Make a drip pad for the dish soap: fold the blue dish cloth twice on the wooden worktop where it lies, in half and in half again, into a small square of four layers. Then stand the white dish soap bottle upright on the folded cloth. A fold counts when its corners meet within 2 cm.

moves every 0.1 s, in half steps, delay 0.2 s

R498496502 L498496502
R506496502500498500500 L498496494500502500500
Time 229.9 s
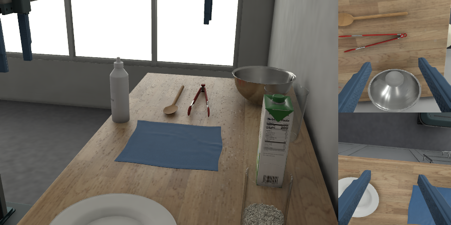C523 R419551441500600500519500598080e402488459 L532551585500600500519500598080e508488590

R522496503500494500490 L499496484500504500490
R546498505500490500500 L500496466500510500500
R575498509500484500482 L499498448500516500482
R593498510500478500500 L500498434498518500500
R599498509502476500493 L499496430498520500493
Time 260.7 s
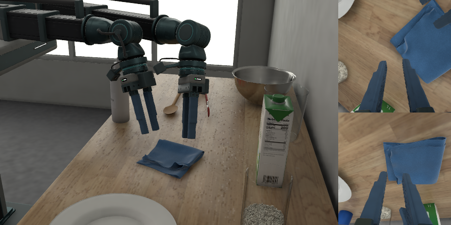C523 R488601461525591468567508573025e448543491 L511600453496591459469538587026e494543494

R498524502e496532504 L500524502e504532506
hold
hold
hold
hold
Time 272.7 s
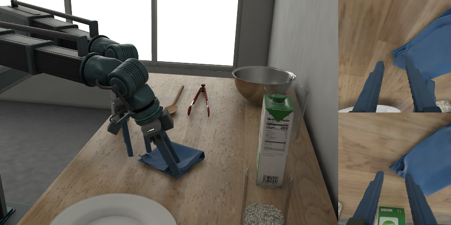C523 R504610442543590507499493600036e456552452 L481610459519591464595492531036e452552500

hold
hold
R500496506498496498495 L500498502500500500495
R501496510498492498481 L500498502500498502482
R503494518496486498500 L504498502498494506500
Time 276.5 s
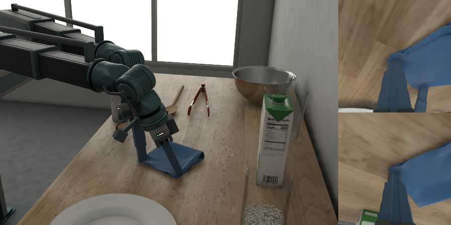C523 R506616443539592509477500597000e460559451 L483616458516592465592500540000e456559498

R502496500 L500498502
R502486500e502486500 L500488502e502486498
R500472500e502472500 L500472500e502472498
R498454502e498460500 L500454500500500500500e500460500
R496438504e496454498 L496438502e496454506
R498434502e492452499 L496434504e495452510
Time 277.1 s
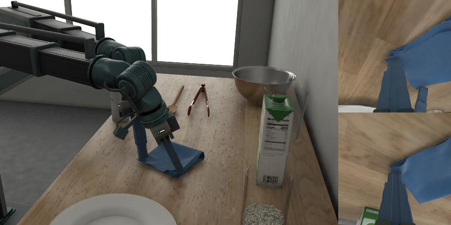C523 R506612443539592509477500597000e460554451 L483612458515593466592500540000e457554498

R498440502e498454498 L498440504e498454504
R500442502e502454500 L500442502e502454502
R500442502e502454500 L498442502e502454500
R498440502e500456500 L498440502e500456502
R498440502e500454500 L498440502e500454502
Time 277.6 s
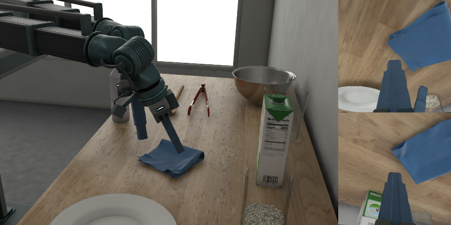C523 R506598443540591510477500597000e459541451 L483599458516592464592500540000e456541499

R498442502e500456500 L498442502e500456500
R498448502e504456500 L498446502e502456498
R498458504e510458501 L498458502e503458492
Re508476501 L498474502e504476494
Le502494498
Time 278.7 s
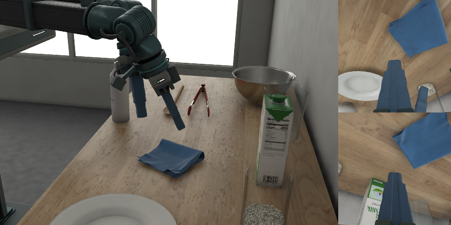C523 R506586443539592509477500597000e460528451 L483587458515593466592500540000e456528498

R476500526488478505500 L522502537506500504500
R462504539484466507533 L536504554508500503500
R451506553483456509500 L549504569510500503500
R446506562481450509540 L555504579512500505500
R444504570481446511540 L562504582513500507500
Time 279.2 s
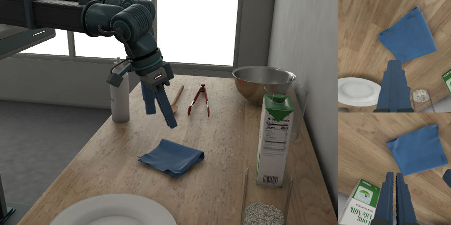C523 R499588450532594508454508589012e457528459 L491588468513595471592500540000e464528504

R445506574481444513540 L561504580514500507500
R445504578483444513532 L561504576514500505500
R445504578485444513525 L561504574514500505500
R443502580487444513500 L563502574514500505500
R445502582487444513500 L563502574514500505500
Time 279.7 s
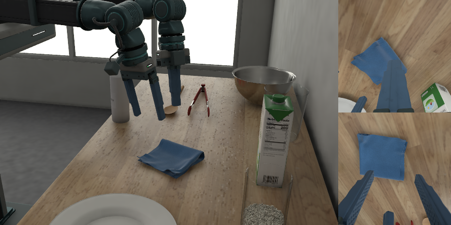C523 R484590469518598505416513553080e450528478 L507590489507598483592500540000e483528515

R445500582489444513500 L565500572514500505500
R445500582491442515500 L565500570514500505500
R449498576493446514500 L558498564514498505500
R456498565495456512500 L550498555512498505500
R467496548499468508500 L537496540508500503500
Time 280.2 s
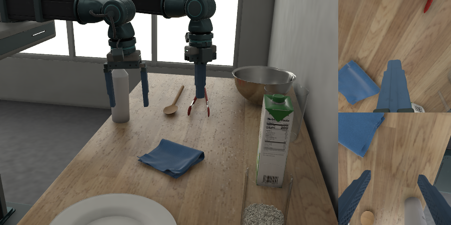C523 R470591490505600501400505503080e443528498 L524591507502600495592500540000e501528523

R478496532498478506500 L524496524
R487496515 L509496513502500500500
R494496506500496502500 L502496506502500500500
hold
L498496500
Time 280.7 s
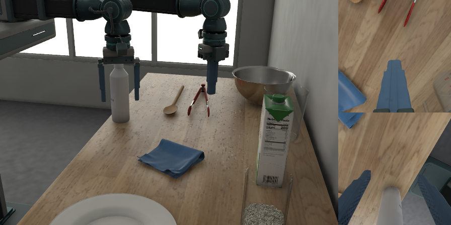C523 R465591497500600499401499485080e440528505 L530591513500600500592500540000e508528526

hold
hold
hold
L496496500
hold
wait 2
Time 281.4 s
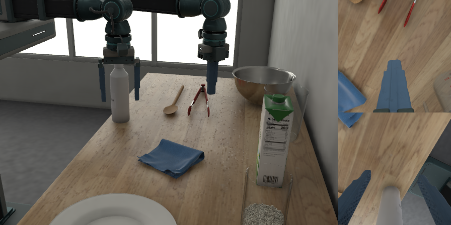C523 R465591497499600500401499485080e441528505 L530591513500600500592500540000e508528525

R497496516
R494496534
R492496555
R490496567
R489496573
R489496571 L498496500
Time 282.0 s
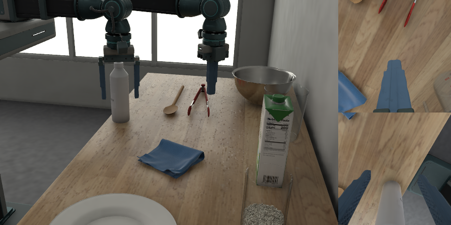C523 R464591505499600499401499485080e439528513 L530591513500600500592500540000e508528525

R488496565
R490496555
R493496541
R496496524
R497496512
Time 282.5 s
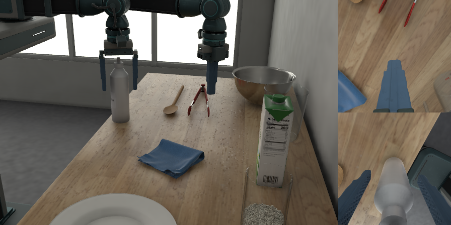C523 R462591522499600499401499485080e436528526 L530591513500600500592500540000e508528525

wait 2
R498496500500500500460
R498496500500500500460
R498496502500500498460
hold
R498496502500500500460
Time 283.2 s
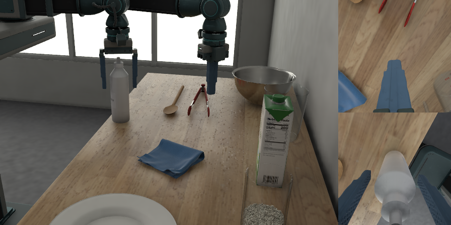C523 R461591524499600500401499485079e436528527 L530591513500600500592500540000e508528525

R498496500500500500460
R498498500500500500490
R498498500500500500490
R498496500500500500490
hold
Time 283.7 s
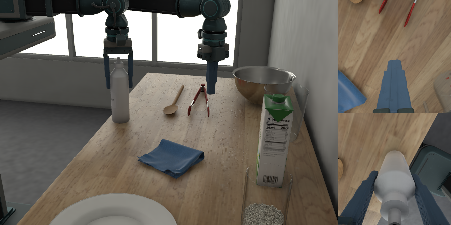C523 R461591524500600500401500485056e436528527 L530591513500600500592500540000e508528525

hold
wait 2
R498492502 L498492502
R498480502e502482500 L498478502e502482500
R498464502e502468500 L498464502e502468500
R498458502e502462498 L498456500e502462500
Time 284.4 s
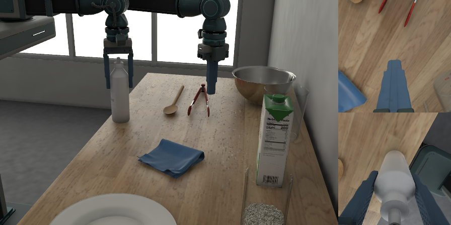C523 R461590524500600500401500485056e436527527 L530591513500600500592500540000e508527525

R498462500e502468498 L498464500e502468498
L498480500
hold
R498498502
hold
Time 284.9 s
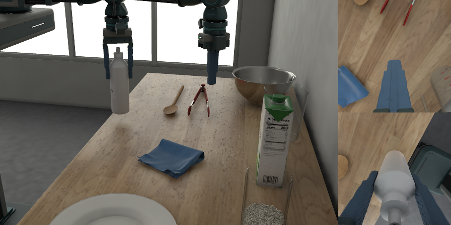C523 R461583524500600500401500485056e436520527 L530583513500600500592500540000e508520525

hold
R503496492
R511496481
R523496460
R532496444
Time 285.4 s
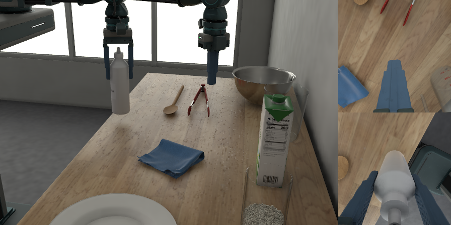C523 R463583522500600500401500485056e437520525 L530584513500600500592500540000e508520525

R543496427
R549496419
R552496414
R550496414
R550494414 L498496502
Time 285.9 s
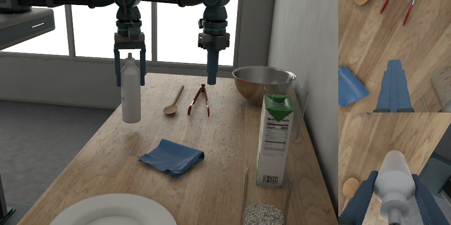C523 R474583503500600500401500485056e449520509 L530584513500600500592500540000e508520525

R551494416
R552494414
R550494414
R551494416
R547494421
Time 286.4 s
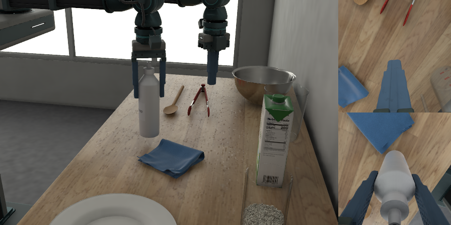C523 R489584480500600500401500485056e464520488 L530584513500600500592500540000e508520525

R542494433
R533494448
R522494464
R511494479
R503494492
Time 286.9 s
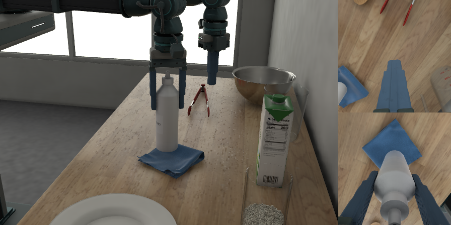C523 R499584463500600500401500485056e475520473 L530584513500600500592500540000e508520525

hold
hold
L498496502
R498504502e504510500 L498506502e502510500
R498518502e504526500 L498520502e502526500
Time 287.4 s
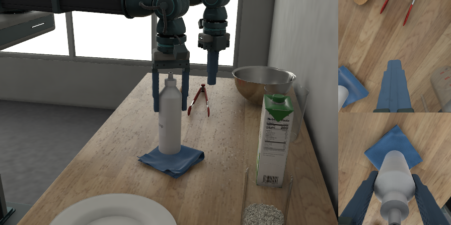C523 R500584462500600500401500485056e476520472 L530584513500600500592500540000e508520525

R498530502e504536500 L498530502e502536500
R498526502e504532500 L498528502e502532500
R498512502e504520498 L498514502e502520500
hold
hold
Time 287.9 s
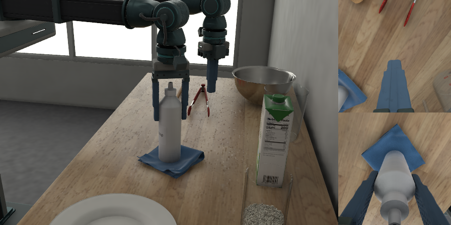C523 R500590462500600500401500485056e476527472 L530590513500600500592500540000e508527525

hold
R498496502500500500524
hold
hold
hold
hold
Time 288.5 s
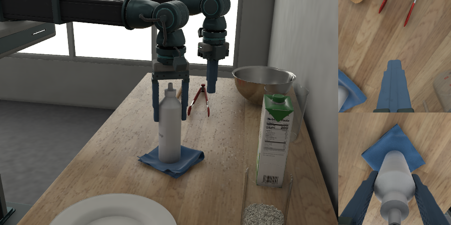C523 R500590462500600500401500485056e476527472 L530590513500600500592500540000e508527525

hold
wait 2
R498494502 L498494502
R498486502e504490498 L498486502e502490500
R498472502e504478498 L498472502e502478500
R498458502e504464498 L498458502e502464500
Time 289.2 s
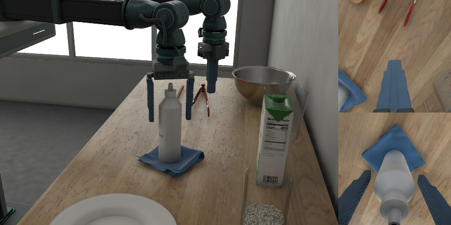C523 R500590462500600500401500485080e476526472 L530590513500600500592500540000e508526525

R498446502e506456498 L498446502e502456500
R498436502e506454498 L498436502e502454500
R500436502e506454498 L498436502e502454500
R500436502e506456498 L498436500e502456500
R498438502e504456498 L498438500e502456498
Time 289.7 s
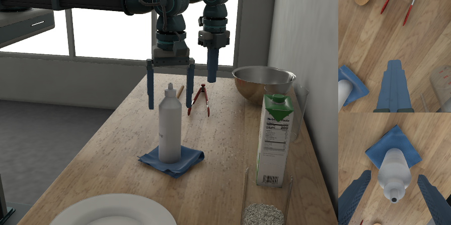C523 R500579462500600500401500485080e476515472 L530579513500600500592500540000e508515525

R498438502e504456498 L498438502e502456500
R498438500e504456498 L498438502e502456500
R498436500e504456498 L498436502e502456500
R498438502e504456498 L498438502e502456500
R498438502e504454500 L498438502e502454500
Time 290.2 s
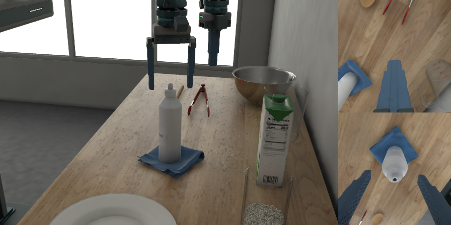C523 R500567462500600500401500485080e476503472 L530567513500600500592500540000e508503525

R498442502e504454500 L498442502e502454500
R498454502e504460500 L498454502e502460500
R498472502e504476500 L498472502e502476500
hold
hold
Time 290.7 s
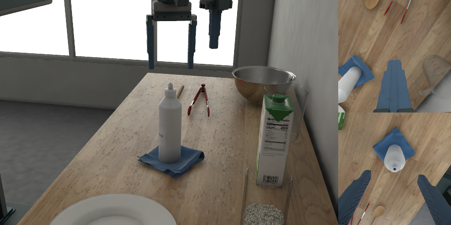C523 R500555462500600500401500485080e476492472 L530555513500600500592500540000e508492525

L498496502500500500540
L498496502500500500540
L498494502500500500540
L498496502500500500540
L498496502500500500540
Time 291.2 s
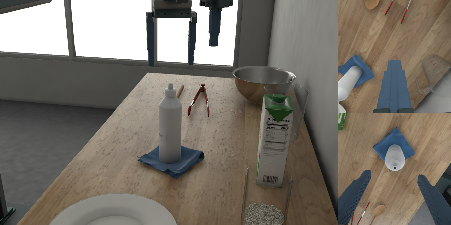C523 R500555462500600500401500485080e476492472 L530555513500600500592500540000e508492525

L498496502500500500540
L498496502500500500540
L498496502500500500529
hold
hold
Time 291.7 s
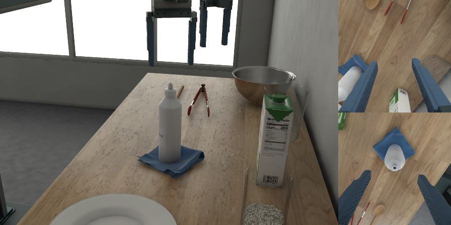C523 R500555462500600500401500485080e476492472 L530555513500600500592500540072e508492525

hold
hold
hold
hold
hold
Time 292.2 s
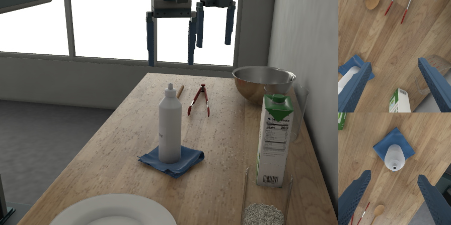C523 R500555462500600500401500485080e476492472 L530555513500600500592500540080e508492525

hold
hold
hold
hold
hold
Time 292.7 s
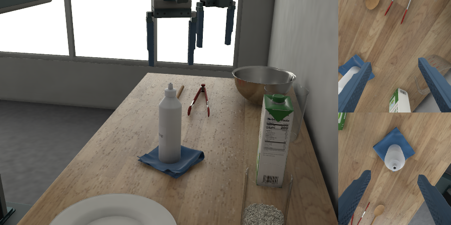C523 R500555462500600500401500485080e476492472 L530555513500600500592500540080e508492525

done
